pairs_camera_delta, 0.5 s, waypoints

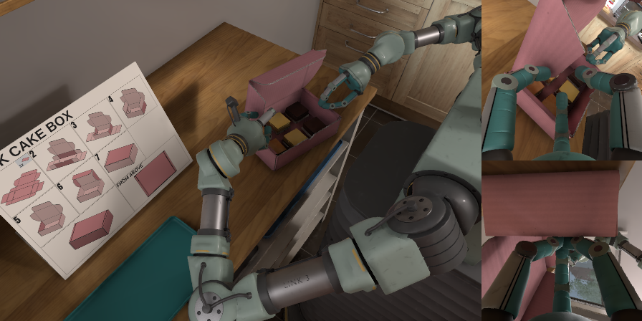R 235 -163 1080, -76 65 5, 28 39 -88, 0, tips 0 -4 146, 3 6 145, -6 4 148. L 58 -104 967, 44 -46 77, 57 -51 -64, 38, tips 0 28 146, 22 -12 146, -24 -14 146. Base. Camera 1686, 1 -62 -78

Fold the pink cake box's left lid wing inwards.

R: position x=+1 y=+1 z=+1 rotation rx=+0.1 ry=+0.0 rz=+0.0 grip=+33 thumb thumb_x=+0 thumb_y=+24 thumb_z=-16 index index_x=-24 index_y=-19 index_z=-23 middle middle_x=+32 middle_y=-18 middle_z=-28 | L: position x=-20 y=+13 z=-10 grip=+2 thumb thumb_x=+0 thumb_y=-1 thumb_z=-1 index index_x=+3 index_y=-2 index_z=+1 middle middle_x=+0 middle_y=+0 middle_z=+0 | base forward=+0 left=+0 turn_left=+0.0
